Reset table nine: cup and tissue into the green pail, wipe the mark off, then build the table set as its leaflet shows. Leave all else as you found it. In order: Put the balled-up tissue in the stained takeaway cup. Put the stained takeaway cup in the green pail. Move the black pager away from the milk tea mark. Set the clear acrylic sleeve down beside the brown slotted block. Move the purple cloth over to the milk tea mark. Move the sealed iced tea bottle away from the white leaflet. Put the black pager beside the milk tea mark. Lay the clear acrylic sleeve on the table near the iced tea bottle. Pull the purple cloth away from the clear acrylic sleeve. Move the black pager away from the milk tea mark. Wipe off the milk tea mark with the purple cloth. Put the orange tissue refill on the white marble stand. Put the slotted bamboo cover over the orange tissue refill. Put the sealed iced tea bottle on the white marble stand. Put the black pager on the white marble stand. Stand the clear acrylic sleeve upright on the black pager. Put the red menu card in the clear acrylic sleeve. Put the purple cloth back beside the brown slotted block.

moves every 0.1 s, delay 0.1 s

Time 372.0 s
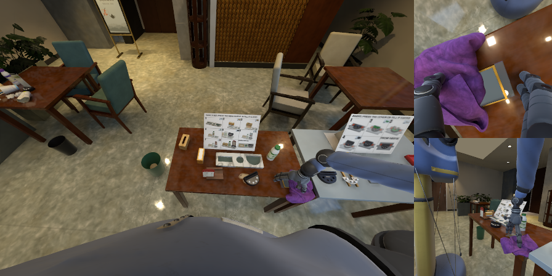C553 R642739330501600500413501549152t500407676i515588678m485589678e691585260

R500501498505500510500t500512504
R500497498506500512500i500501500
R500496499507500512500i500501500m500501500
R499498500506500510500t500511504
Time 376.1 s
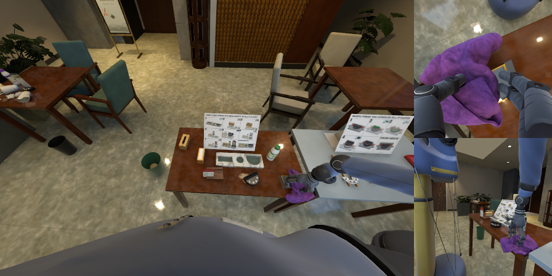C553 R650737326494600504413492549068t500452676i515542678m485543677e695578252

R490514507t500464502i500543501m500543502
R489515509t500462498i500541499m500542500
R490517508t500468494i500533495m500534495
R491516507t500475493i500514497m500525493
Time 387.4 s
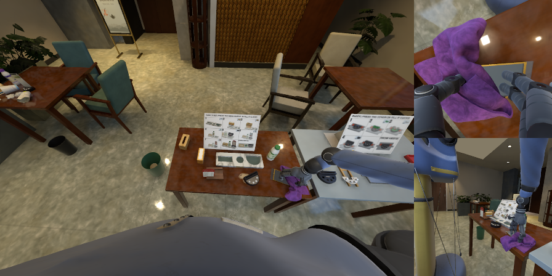C553 R644738336493600504413492549075t500452676i515550678m485548678e692583260

R510513495t500463499i500532498m500539497
R511513493t500454496i500536496m500534496
R512513492501500501500t500458495i500517498m500515498
R512513491t500474494i500501500m500499501
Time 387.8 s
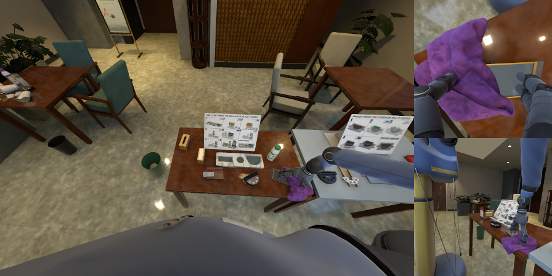C553 R649738335497600502413496549142t500421676i515586677m485587676e693583259

Ri500492502m500492502
Rt500499499i500489503m500489503
R501508495501500503500t500503502i500488504m500488504
Rt500506504i500487504m500487504
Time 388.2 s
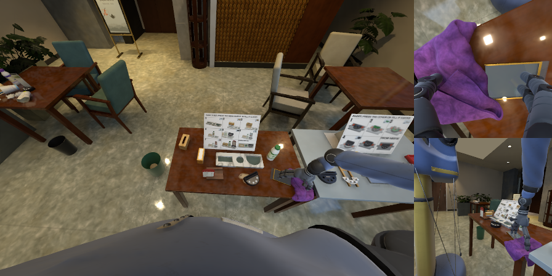C553 R650739334496600503413495549152t500404671i515588676m485588676e693583258

Rt500509505i500486504m500486504
Rt500511506i500486504m500486504
Rt500514506i500486504m500486504
Rt500516506i500486503m500486503
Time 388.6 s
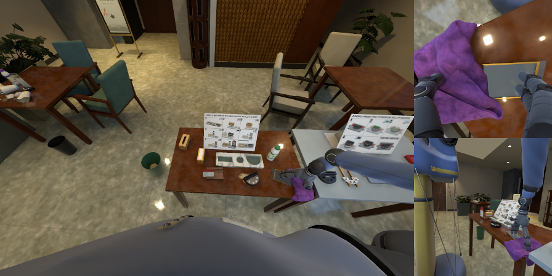C553 R651739334496600503413495549152t500406673i515584677m485584677e693582257

Rt500518506i500486503m500486503
Rt500520506
Rt500521506i500487503m500487503
Rt500523506
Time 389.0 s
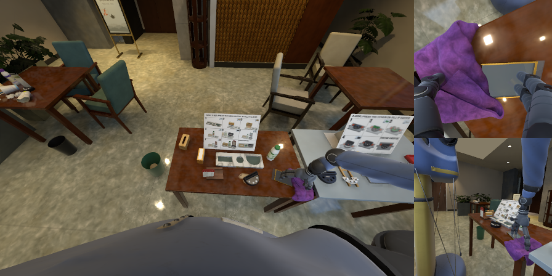C553 R651738334496600503413495549151t500408674i515582677m485582678e693582257

Rt500524506m500487503
Rt500524506i500487504
Rt500524506
Rt500524505
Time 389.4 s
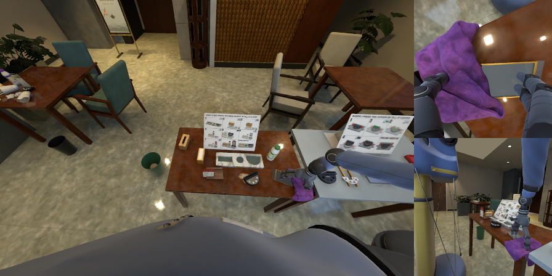C553 R651738334496600503413495549145t500413675i515581678m485581678e693582258

Rt500519507i500491504m500492504
R493512500t500512508i500493505m500495505
R487512503t500510508i500495505m500497505
R484514506501500502500t500509506i500501503m500501503
R482515508i500509499m500510499
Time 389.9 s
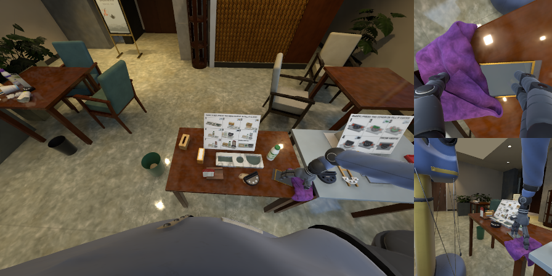C553 R651738335496600503413495549141t500414678i515578681m485577681e693582258

R480515509t500513505i500510498m500512498
R480515509t500516506i500510497m500512497
R484514506500500501500i500509496m500510496
Rt500519507i500507497m500510495
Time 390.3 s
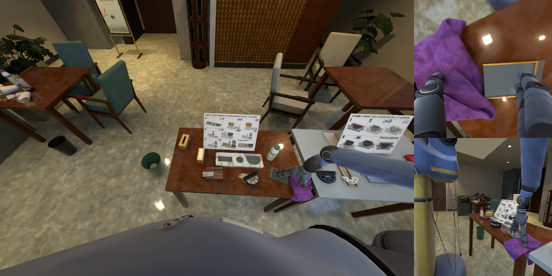C553 R645738338496600503413495549152t500404676i515586681m485586682e691585262

Rt500521507i500505497m500507496
Rt500522507i500504498m500505497
Rt500523507i500501499
Rt500523507m500501499
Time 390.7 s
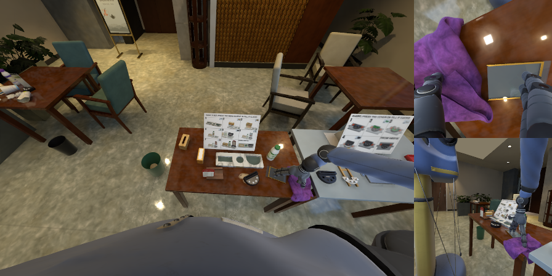C553 R644738338498600502413497549152t500404675i515594677m485594677e691586263

Rt500522507i500499500m500500499
Rt500522507i500498500m500499499
Rt500522507i500498501m500499500
Ri500497501m500498501
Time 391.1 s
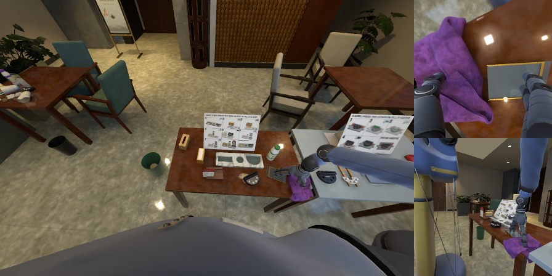C553 R644739338498600502413497549152t500407676i515593677m485594676e690586263

hold
Ri500496502m500497502
R495510500t500522507
R495502500501500503500i500496502m500496502
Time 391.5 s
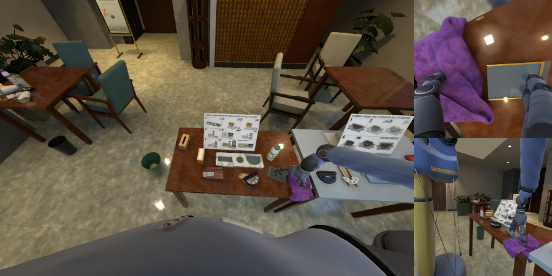C553 R644738339498600502413498549152t500408676i515593677m485593677e690586264

R496492499500500502500t500521507i500495502
R497482499500499501500i500496502
R499472498500500500500t500507503i500499501e505485494
R501471497500500499500t500492499i500502500m500501500e504484497
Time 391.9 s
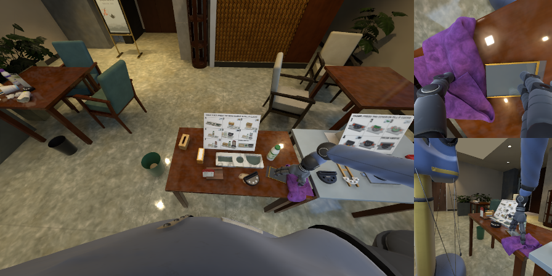C554 R642734338499600501412498548141t500426682i515589679m485590678e690584262

R500476498499500499500t500483495i500502499e503490497
R500486499499500499500t500483494
hold
hold
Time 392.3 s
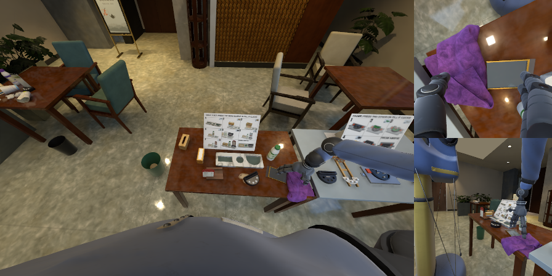C554 R643725337500600500413500549152t500416680i515590679m485591678e692579260

Rt500498499
hold
hold
hold
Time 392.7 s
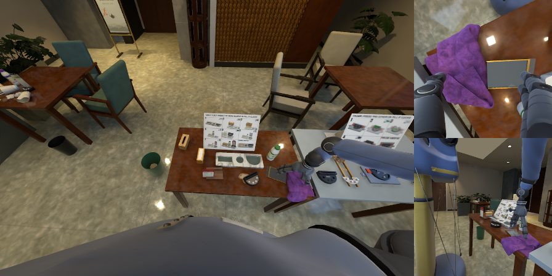C554 R643725337500600500413501548152t500408677i515590678m485591678e692579261

hold
hold
R487497500500503500500t500508500i500492500m500491500
R474495501501506500500t500512500i500488500m500488500
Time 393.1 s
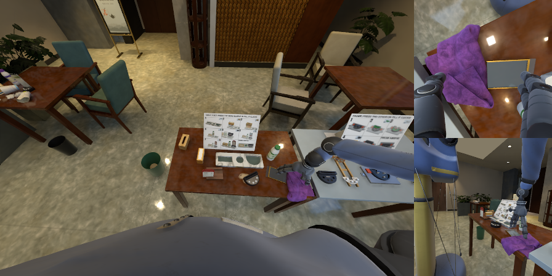C554 R643725337501600500413501548152t500408677i515590678m485591678e692579261

R461494502501509500500t500511499i500489499m500489499
R452493503500511501500t500508499i500489499m500490499
R447493504500513501500t500507500i500489500m500489500e490513524
R446494504501513501500t500507500i500488500m500488500
